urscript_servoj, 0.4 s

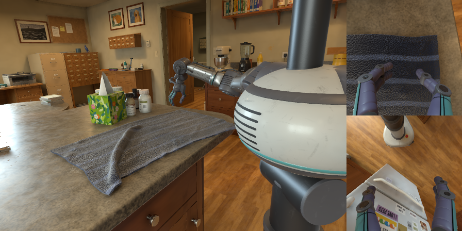R joints 149 -8 56 83 -22 -75 -30, 270 55 1098, 0 0 -100, 0 100 0, 83, tips 0 -50 96, 8 49 97, -8 49 97. L joints 40 76 -66 74 118 -94 59, -156 601 982, -14 28 -95, 90 44 0, 35, tips 0 23 96, 8 -22 96, -8 -23 97. Torso joints 330. Camera -282 -329 1197, 11 95 -28, 99 -13 -5
servoj([2.6062, -0.1348, 0.9849, 1.4413, -0.3844, -1.3017, -0.5223]) # right
rq_move(0) # right
set_thumb([0.000, -0.050, 0.096]) # right
set_index([0.008, 0.049, 0.097]) # right
set_middle([-0.008, 0.049, 0.097]) # right
servoj([0.6950, 1.3227, -1.1449, 1.2845, 2.0600, -1.6493, 1.0382]) # left
rq_move(149) # left
set_thumb([0.000, 0.023, 0.096]) # left
set_index([0.008, -0.022, 0.096]) # left
set_middle([-0.008, -0.023, 0.097]) # left
set_torso([0.330])

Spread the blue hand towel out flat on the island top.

servoj([0.7329, 1.4395, -1.1194, 0.8327, 2.0636, -1.4061, 1.3855]) # left
set_thumb([0.000, 0.024, 0.096]) # left
set_middle([-0.008, -0.022, 0.097]) # left
